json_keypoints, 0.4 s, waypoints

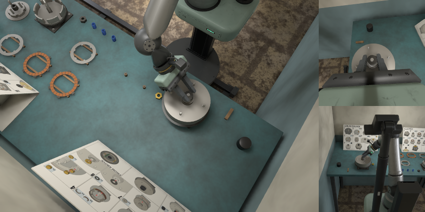R 512 222 137, 1 71 -70, 100 -1 0, 28. Camera 811 318 863, -27 -19 -94, -58 81 0
{"arm": {"points": [511.4, 136.5, 221.4, 488.0, 222.0, 136.9, 536.4, 221.4, 136.8]}}

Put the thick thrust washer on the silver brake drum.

{"arm": {"points": [511.9, 136.6, 210.5, 502.6, 221.9, 126.1, 522.8, 221.7, 126.0]}}
